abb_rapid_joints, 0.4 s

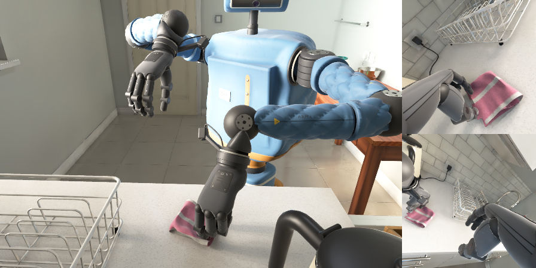R joints 112 5 -84 87 -115 78 -112, 554 100 1120, 10 6 -99, 95 30 12, 45, tips 17 16 124, 26 77 125, 6 78 125, -15 78 121. L joints 91 57 -87 100 59 -75 65, 586 338 932, -11 -3 -99, -94 -31 12, 18, tips 17 -22 124, 26 -70 124, 6 -44 75, -13 -40 67. Torso joints 324. Camera 889 635 1346, -60 -67 -43, -74 67 -1
T_ROB_R: MoveAbsJ [111.6,5.1,-84.0,87.0,-114.8,78.4,-112.2], vmax, fine, tool0;
T_ROB_R: g_MoveTo 44.6;
T_ROB_R: Set_thumb [17.0,16.2,123.5];
T_ROB_R: Set_index [26.3,77.1,124.9];
T_ROB_R: Set_middle [5.6,77.5,124.6];
T_ROB_R: Set_ring [-15.3,77.7,121.2];
T_ROB_L: MoveAbsJ [90.6,57.4,-86.7,100.0,59.1,-74.8,64.6], vmax, fine, tool0;
T_ROB_L: g_MoveTo 18.2;
T_ROB_L: Set_thumb [16.9,-22.1,123.6];
T_ROB_L: Set_index [25.6,-69.9,124.3];
T_ROB_L: Set_middle [5.6,-43.7,74.9];
T_ROB_L: Set_ring [-13.1,-40.4,66.5];
Set_torso [323.7];

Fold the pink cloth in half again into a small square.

T_ROB_R: MoveAbsJ [111.6,5.0,-84.0,86.9,-114.8,78.3,-112.3], vmax, fine, tool0;
T_ROB_R: g_MoveTo 44.7;
T_ROB_R: Set_thumb [16.9,16.3,123.5];
T_ROB_R: Set_index [26.0,77.9,124.9];
T_ROB_R: Set_middle [5.6,77.5,124.3];
T_ROB_R: Set_ring [-14.9,77.9,121.2];
T_ROB_L: MoveAbsJ [87.6,60.7,-87.7,108.5,45.3,-71.5,73.4], vmax, fine, tool0;
T_ROB_L: g_MoveTo 19.7;
T_ROB_L: Set_thumb [17.0,-21.3,123.5];
T_ROB_L: Set_index [25.5,-72.5,125.1];
T_ROB_L: Set_middle [5.6,-43.8,75.2];
T_ROB_L: Set_ring [-13.1,-40.4,67.0];
